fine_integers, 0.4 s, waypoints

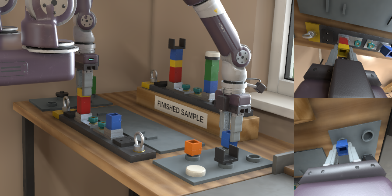R 538 -316 56, 0 0 -100, -1 -100 0, 32. L 306 114 120, 0 0 -100, -1 -100 0, 33. Base. Camera -398 -1258 448, 56 80 -22, 83 -56 4
53766,-31598,5636,31392,-136,-56,3172,30561,11426,12004,31408,-209,-32,3306,0,0,0

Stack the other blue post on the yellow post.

53811,-31598,7710,31422,-130,31,0,30551,11425,11969,31402,-264,-30,4362,6,-8,-3
